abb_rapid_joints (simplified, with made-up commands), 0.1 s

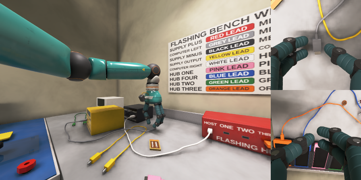R joints 97 121 -53 119 118 -99 -51, 339 -420 233, 1 0 -100, 18 98 0, 4, tips 0 -11 146, 12 10 147, -12 10 147. L joints 101 44 -66 73 -95 92 113, 598 117 39, 0 0 -100, 47 88 0, 25, tips 0 22 146, 12 -20 147, -12 -20 147. Torso joints 407. Base. Head 22 0. Camera 182 34 188, 93 37 0, 37 -93 0
T_ROB_R: MoveAbsJ [96.8,121.0,-53.2,119.1,118.5,-99.1,-51.2], v10, fine, tool0;
T_ROB_R: g_MoveTo 3.8;
T_ROB_R: Set_thumb [0.0,-10.8,145.7];
T_ROB_R: Set_index [11.5,9.9,146.5];
T_ROB_R: Set_middle [-11.5,10.4,146.6];
T_ROB_L: MoveAbsJ [101.1,43.7,-66.3,73.4,-95.3,92.2,113.2], v10, fine, tool0;
T_ROB_L: g_MoveTo 25.1;
T_ROB_L: Set_thumb [0.0,22.0,145.8];
T_ROB_L: Set_index [11.5,-20.0,146.9];
T_ROB_L: Set_middle [-11.5,-20.3,146.7];
Set_torso [406.8];
Set_base [0.0,0.0,0.0];
Set_head [22.0,0.0];

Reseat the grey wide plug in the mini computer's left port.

T_ROB_R: g_MoveTo 4.2;
T_ROB_R: Set_thumb [0.0,-10.7,145.8];
T_ROB_R: Set_index [11.5,9.8,146.5];
T_ROB_R: Set_middle [-11.5,10.3,146.6];
T_ROB_L: MoveAbsJ [100.2,43.3,-66.7,72.9,-96.0,91.1,112.6], v80, fine, tool0;
T_ROB_L: Set_thumb [0.0,22.4,145.6];
T_ROB_L: Set_index [11.5,-20.3,147.0];
T_ROB_L: Set_middle [-11.5,-20.7,146.8];
Set_head [21.8,0.0];
